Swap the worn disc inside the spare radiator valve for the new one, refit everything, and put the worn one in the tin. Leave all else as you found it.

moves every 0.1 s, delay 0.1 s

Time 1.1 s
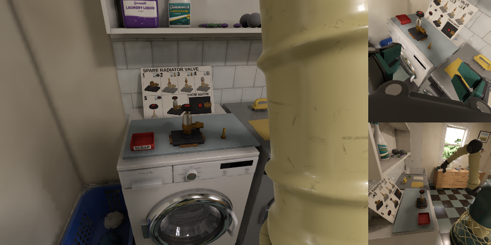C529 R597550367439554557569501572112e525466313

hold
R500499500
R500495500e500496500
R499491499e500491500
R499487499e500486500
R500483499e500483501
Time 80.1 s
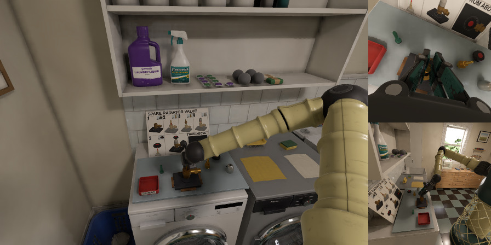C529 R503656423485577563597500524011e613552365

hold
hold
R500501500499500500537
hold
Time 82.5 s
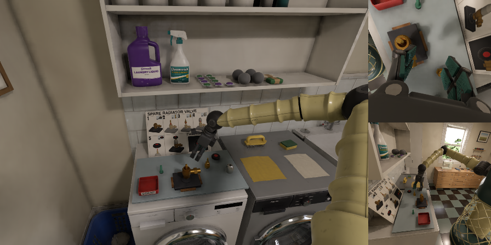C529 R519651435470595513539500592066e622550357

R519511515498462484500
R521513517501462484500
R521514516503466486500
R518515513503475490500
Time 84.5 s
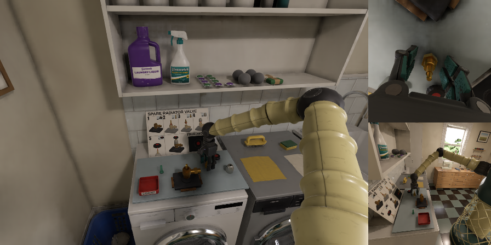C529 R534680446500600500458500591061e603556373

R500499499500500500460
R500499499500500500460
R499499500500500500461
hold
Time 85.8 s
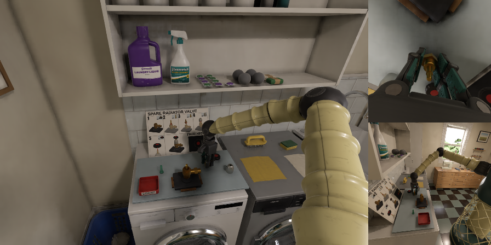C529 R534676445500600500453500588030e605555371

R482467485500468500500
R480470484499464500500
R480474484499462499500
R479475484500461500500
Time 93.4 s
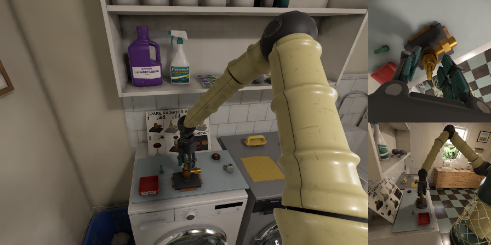C529 R503657421500600500583500444048e563510366

R500500499499444500500
R500501500500445500500e528521505
R500500500500447500500
R499500499500447500500
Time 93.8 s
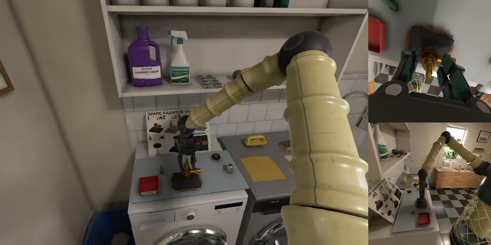C529 R503657421500600500596500527048e577520369

R499500499500447500500
R499500499500448500500
R499500499499448500500e514515502
R499500499499449500500
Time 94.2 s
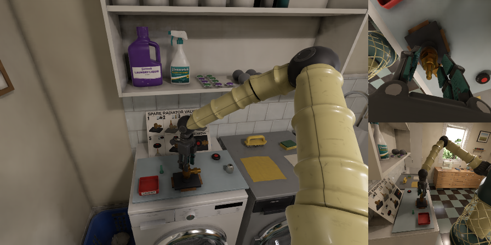C529 R503657421500600500547500589048e586529370

R499499499500449500500
R500500499500449500500
R500500499500449500500
R499500500500449500500
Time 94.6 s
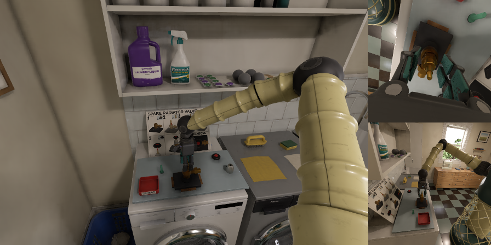C529 R503657420500600500469500595048e592535371

R499500499499449500500e511517502
R499500499500449500500
R500500500500449500500
R499500500500448500500
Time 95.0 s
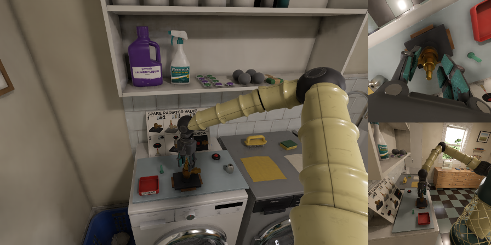C529 R503657420500600500411500545048e597542372

R499500499500448500500
R499499499500456500460
R500499499500475500460
R500499500500493500460
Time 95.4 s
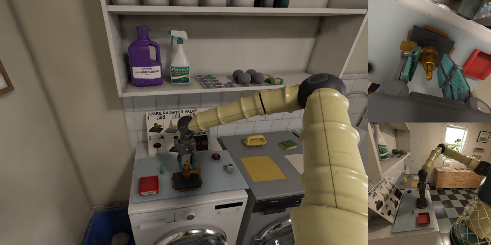C529 R503657421500600500404500472046e599546372

R499500499500500500490
R499500499500500500490
R499500499500500500490
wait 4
R499500499500523500500
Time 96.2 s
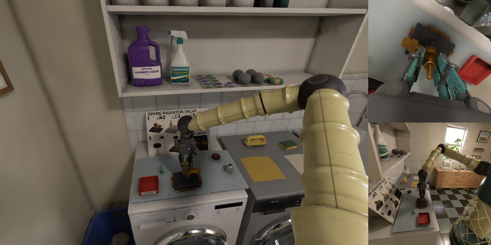C529 R503657421500600500406500465030e599546372

R499501499500545500500
R499501499500551500500e484478499
R499502500500551500500
R499502500500551500500e486482499
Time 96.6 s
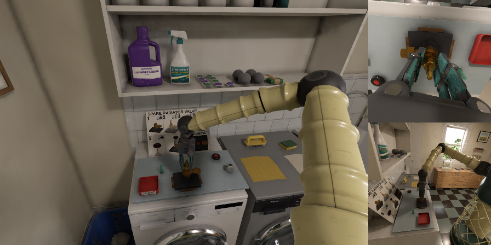C529 R503657421500600500400500508030e596541372

R500502500500551500500
R500502500500552500500
R500502500501552500500
R500502500501551500500
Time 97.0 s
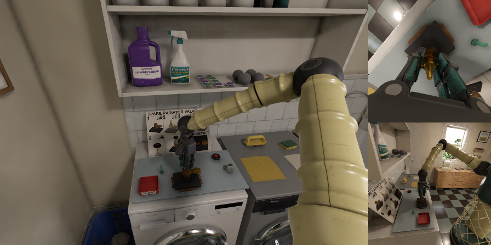C529 R503657421500600500444500583030e591534371

R499501500500551500500
R500501500500552500500
R500501500501553500500e480480497
R500501500501553499500
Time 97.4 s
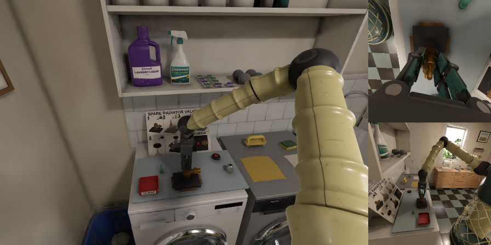C529 R503657421499600500520500598030e586528370

R500501501500554499500
R500501501501553500500e474479496
R500500501501550499500e478483497
R500500501500546499500
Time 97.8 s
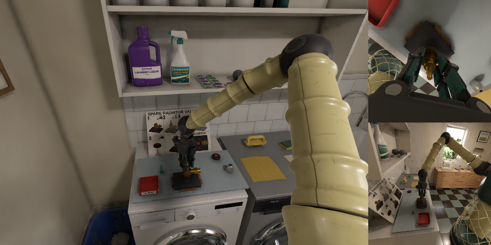C529 R503658421499600500580501561030e576519369

R500500501501545500500
R500500501501550499500
R500500501501555499500e463479493
R500500501501556499500
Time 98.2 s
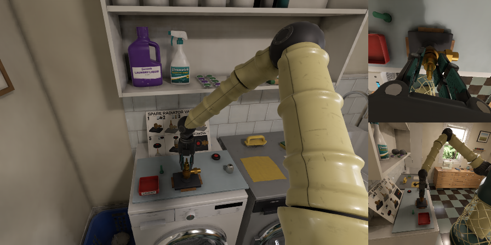C529 R503658420499600500600501492030e567513367

R500499501501556499500e457480491
R501499501501557499500
R501499501501557499500e455484490
R501499501501556499500
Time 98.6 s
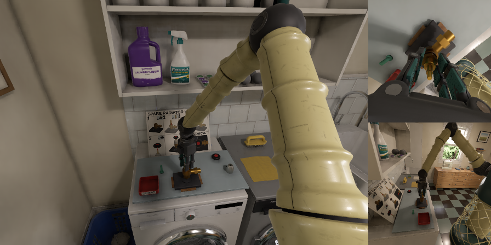C529 R503658420499600500549500413030e551505364

R501499501501549499500
R501498502501528499500
hold
hold
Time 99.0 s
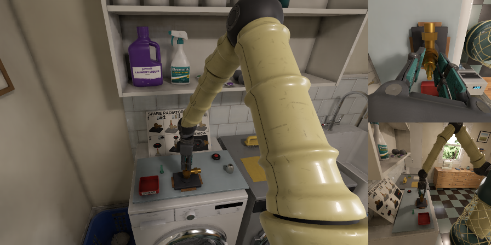C529 R503658420499600499483499401030e538501361

R501498501501499499518
hold
R500499501
R499500500500500500500e495500499
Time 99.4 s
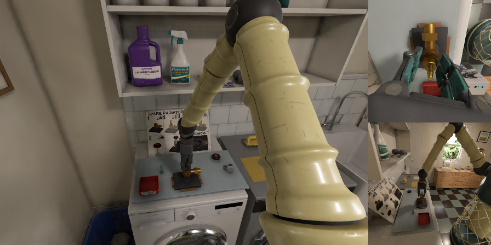C529 R503658421500600500483500402048e537501361

R499500499500499500500e497500499
R500500499500482500500e511502503
R500499499500459500500
R501499500500447500500
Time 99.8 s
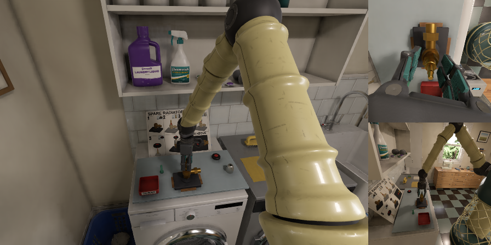C529 R503658421500600500494500400048e538501361

R501500500500444499500
R499500500500444499500
R498500499499444500500e539518509
R499500499499444500500
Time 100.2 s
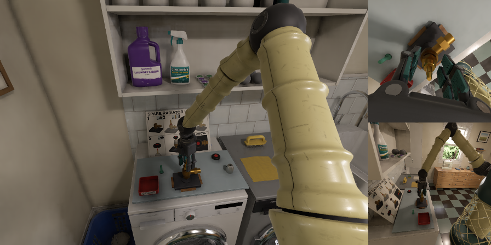C529 R503658421500600500571500429048e555507365

R500500499500444500500
R500501499500444500500
R500500499500444500500e530522506
R499500499499445500500
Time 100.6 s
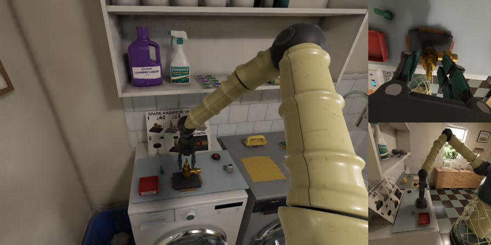C529 R503658420500600500600500509048e571516368

R499500499499446500500
R500500500500446500500e521519503
R500500500500446500500
R499500499500447500500
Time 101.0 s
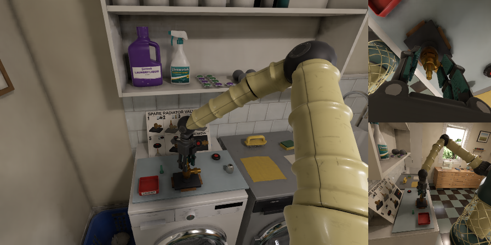C529 R503658421500600500559500580048e582525370

R499500499500448500500
R499500499500449500500
R499500499499449500500
R500500499499449500500e509510501
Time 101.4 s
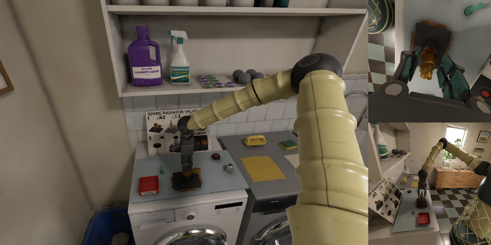C529 R503657421500600500492500600048e590533371

R500499500500449500500
R498499499500449500500e513518502
R499500499500449500500
R500501500500449500500
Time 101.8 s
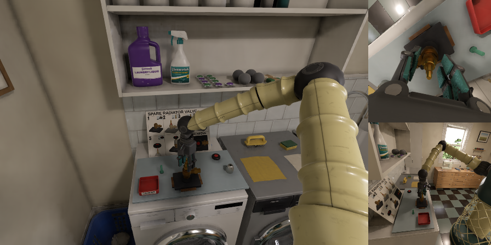C529 R503657421500600500418500557048e595539372

R500500499500449500500
R499499499500449500500
R499499499500460500460
R500500499500481500460
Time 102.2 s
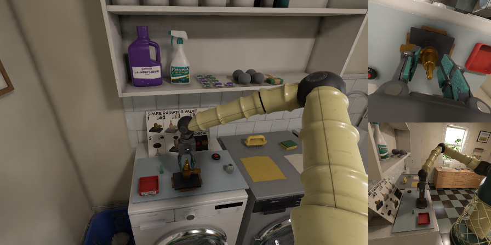C529 R503658421500600500402500482048e598545372

R500500500500496500460
R499500500500500500470
hold
hold
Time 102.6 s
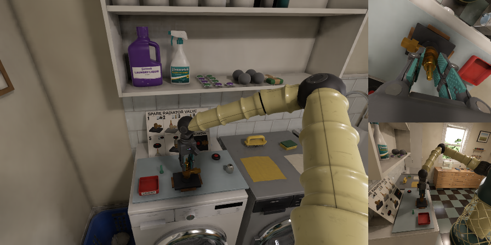C529 R503658421500600500406500465030e599546372

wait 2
R499500500500523500500
R499501500500545500500e485479499
R499501500500551500500
R499501500500551500500e487483499
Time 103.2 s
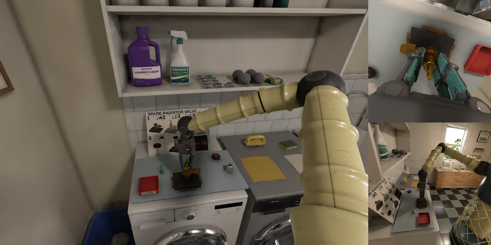C529 R503658421500600500400500498030e595541372

R500501500501551500500
R500501500501552500500
R500501500500552500500
R500501500500552500500
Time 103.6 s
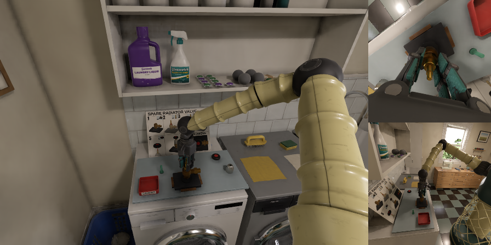C529 R503658421500600500428500570030e591535371

R500501500500552500500e484483498
R500501500500551500500
R500501500501551499500
R500501500501552499500
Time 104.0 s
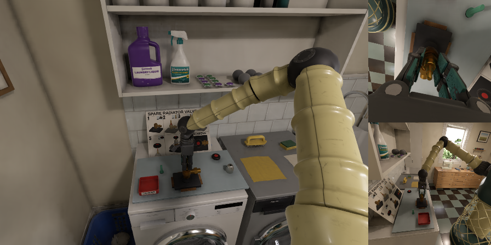C529 R503658421499600500500500600030e585528371

R500500500500553500500e477481497
R500500500501550500500
R500500500501546499500
R500500500500546499500e483488497
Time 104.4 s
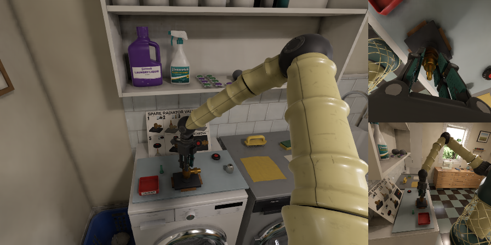C529 R503658420499600500571501570030e576520369

R500500500501550500500
R500500500501554499500
R500500501500556499500e463478493
R500499501500557499500
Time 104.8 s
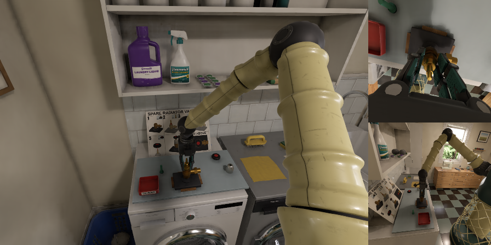C529 R503658420499600500600501501030e566513367

R500499501501557499500
R500499501501556499500
R500499501501556499500e456484490
R500498501501556499500
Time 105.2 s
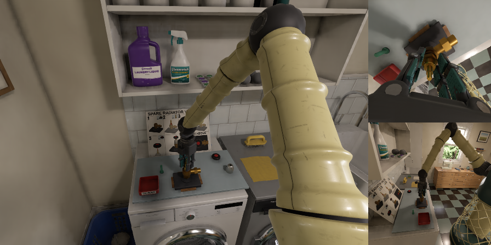C529 R503658420499600500565500424030e551505364

R500498501501556499500e455488489
R500498501501547499500
R500498502501525499500
hold
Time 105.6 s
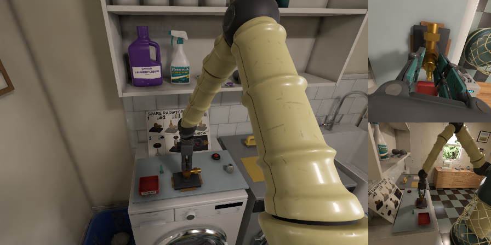C529 R503659420499600500489500401030e534501361

hold
R500498502501500500518
hold
R500498500500499499500
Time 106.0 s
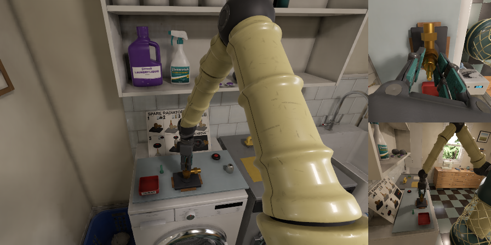C529 R503658420499600500482500402033e533500360

R500500499
R499500499500498500500
R499500499500481500500
R500499499500459500500e525504506
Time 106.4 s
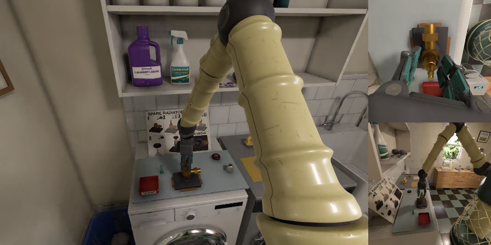C529 R503658421500600500484500401048e533500360

R501500500500448500500
R500500500500446500500
R500500500500447499500
R500499499500446499500
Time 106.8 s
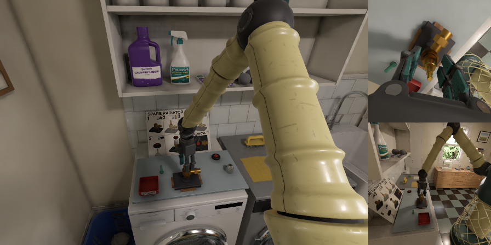C529 R503658421500600500553500415048e547504363

R499500499499446500500e537517508
R499500499499447500500
R500500499500446500500
R500500499500446500500
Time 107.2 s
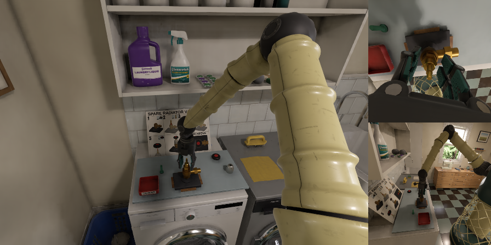C529 R503658421500600500598500482048e563511367

R500500499499446500500e529521506
R499500500499446500500
R498500500500446500500
R499500499500446500500
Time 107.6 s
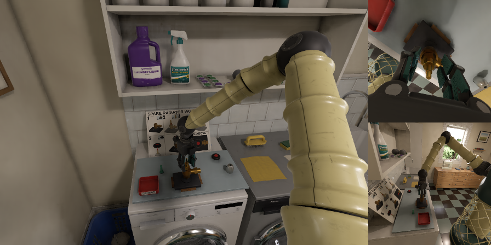C529 R503658421500600500579500562048e577520369

R500500499500447500500e519518503
R500500499500448500500
R499500499499449500500
R499500499499449500500
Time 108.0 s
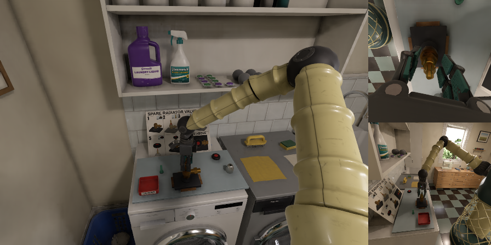C529 R503658421500600500508500600048e586529370

R499500500500449500500e511513502
R500500499500449500500
R499499499500460500460
R499500499500481500460
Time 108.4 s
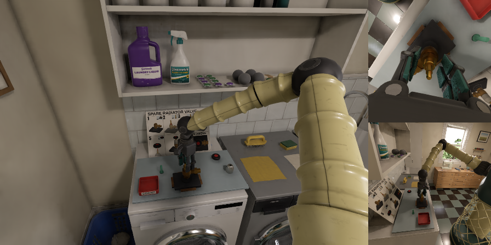C529 R503658421500600500435500576048e591536371

R500500499500496500460
R499500500500500500470
hold
hold
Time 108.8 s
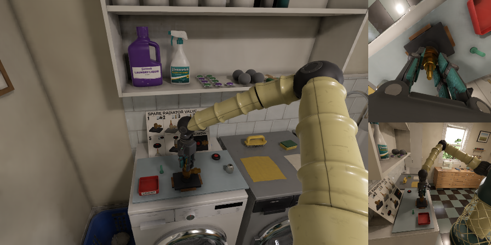C529 R503658421500600500423500564030e593537372

R500500500500513500500
R500500500500534500500
R500501500500548500500
R499501500500552500500e486484498
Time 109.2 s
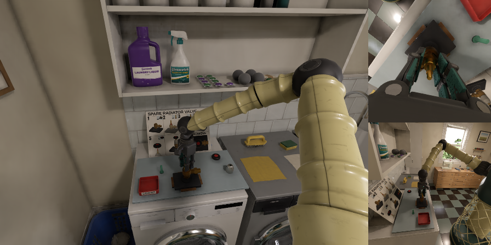C529 R503658421500600500449500586030e591535371

R499501500501552500500
R500501500501552500500
R500501500501552500500
R500501500501553500500e480481497
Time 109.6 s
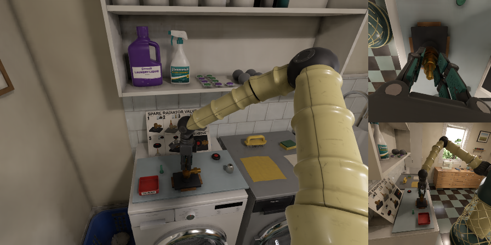C529 R503658421500600500526500597030e585528371

R500501500501554500500
R500501501501554500500
R500500501501555500500e471477495
R500500501501556499500
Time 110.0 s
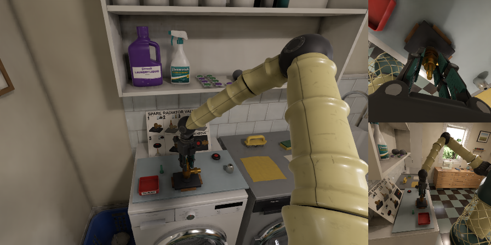C529 R503658421499600499589501546030e577521369

R500500501501556499500
R500500501501549499500
R500500501501538499500e471483494
R500500501501524499500
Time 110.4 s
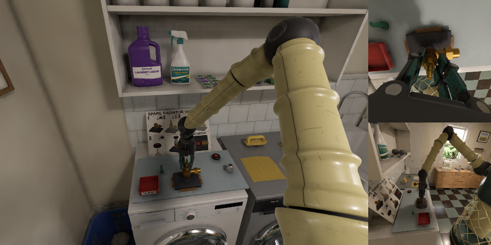C529 R503658420499600500595501470030e565512367

hold
R501499501500504500500
hold
R500499501500503500526
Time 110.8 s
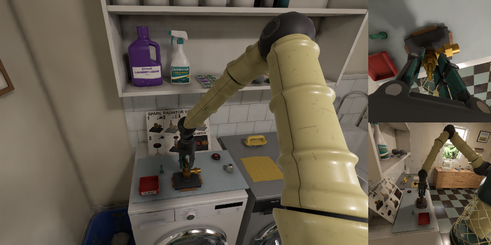C529 R503658420499600500591500458030e560509366

hold
hold
R500500499
hold
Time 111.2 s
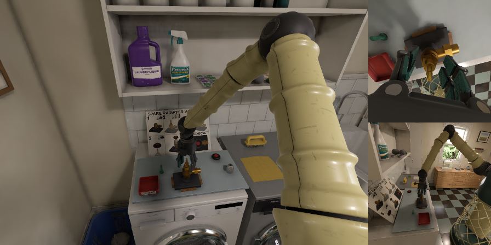C529 R503658421500600500590500457056e560509366

R500490499
R499476500
R499464499
R500458499500500499506e510479482
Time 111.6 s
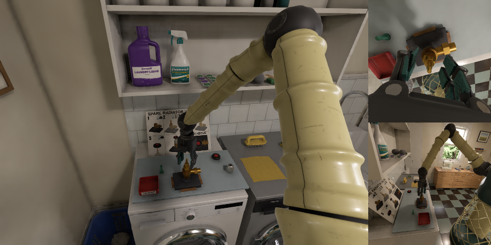C529 R503651421500600500590500456056e562507364

R506464501502499499500e508480482
R515475505504498498507
R530490509507496496500
R544504514511495495505
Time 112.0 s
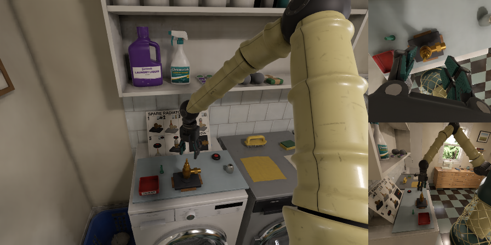C529 R508638422502600505591500458063e566498356

R549514516514494494500
R548518516516492493504
R537516511513493495500
R522510506509496497500
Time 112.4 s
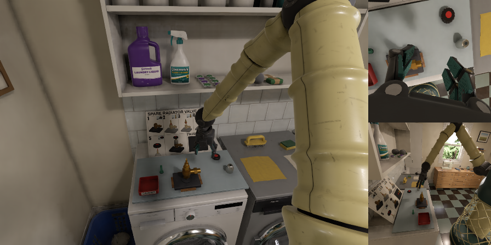C529 R529644429508596526595500468073e563493352

R514506504507498498500
R512506504505498498500e470496499
R512506504505498498500e471499501
R512506504505498498500e468500501
